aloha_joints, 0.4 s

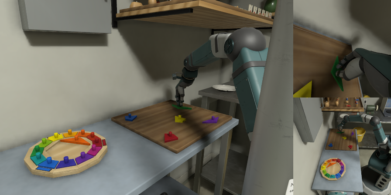R joints 3 28 81 42 0, 684 -14 61, -14 0 -99, 99 -4 -14, 6, tips 15 36 124, 24 56 126, 7 57 126. Torso joints 395. Base. Camera -216 356 367, 94 -20 -28, -20 -98 1
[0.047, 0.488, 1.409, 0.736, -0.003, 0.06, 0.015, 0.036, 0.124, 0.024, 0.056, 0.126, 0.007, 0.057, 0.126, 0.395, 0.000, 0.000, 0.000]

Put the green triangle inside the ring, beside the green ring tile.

[0.046, 0.481, 1.385, 0.768, -0.002, 0.00, 0.015, 0.040, 0.123, 0.024, 0.053, 0.125, 0.006, 0.056, 0.125, 0.395, 0.000, 0.000, 0.000]
